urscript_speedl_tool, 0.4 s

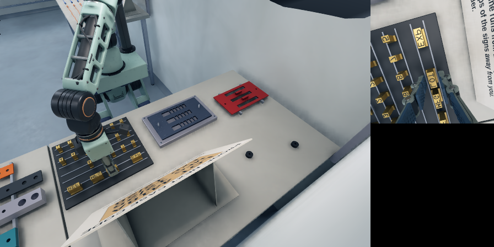R -243 576 306, -1 100 0, 55 0 -84, 28. Base. Camera 618, 1 76 65, 100 -1 0

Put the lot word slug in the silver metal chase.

speedl(in_tool([-0.001, 0.001, 0.013, 0.00, 0.00, 0.00]), a=5)
rq_move(203)
set_base([0.000, 0.000, 0.000])
